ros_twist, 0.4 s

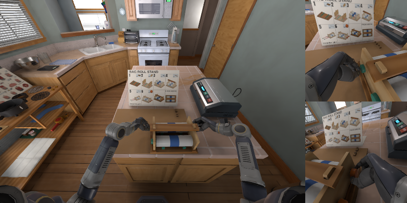R 497 -257 978, -1 76 -64, 100 1 0, 14, tips 16 26 124, 15 65 126, 7 45 63, -10 43 57, -22 41 51. L 488 28 976, 1 -62 -79, -100 -2 0, 0, tips 15 -42 124, 21 -52 125, 5 -50 125, -12 -51 122, -28 -53 110. Base. Head 0 41. Camera 117 -1 1533, 75 0 -66, 0 -100 0

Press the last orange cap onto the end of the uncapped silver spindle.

right_twist: {linear: {x: -0.002, y: 0.002, z: -0.002}, angular: {x: 0.00, y: 0.00, z: 0.00}}
right_gripper: {position: 0.017}
right_thumb: {thumb_x: -0.003, thumb_y: -0.028, thumb_z: 0.005}
right_index: {index_x: -0.002, index_y: 0.028, index_z: 0.006}
right_middle: {middle_x: 0.000, middle_y: 0.000, middle_z: 0.000}
right_ring: {ring_x: 0.000, ring_y: 0.000, ring_z: 0.000}
right_little: {little_x: 0.000, little_y: 0.000, little_z: 0.000}
left_twist: {linear: {x: 0.000, y: -0.001, z: 0.001}, angular: {x: 0.00, y: 0.00, z: 0.00}}
left_gripper: {position: 0.000}
left_thumb: {thumb_x: 0.000, thumb_y: 0.000, thumb_z: 0.000}
left_index: {index_x: 0.000, index_y: 0.000, index_z: 0.000}
left_middle: {middle_x: 0.000, middle_y: 0.000, middle_z: 0.000}
left_ring: {ring_x: 0.000, ring_y: 0.000, ring_z: 0.000}
left_little: {little_x: 0.000, little_y: 0.000, little_z: 0.000}
cmd_vel: {linear: {x: 0.000, y: 0.000}, angular: {z: 0.000}}
head: {pan: 0.00, tilt: 0.00}
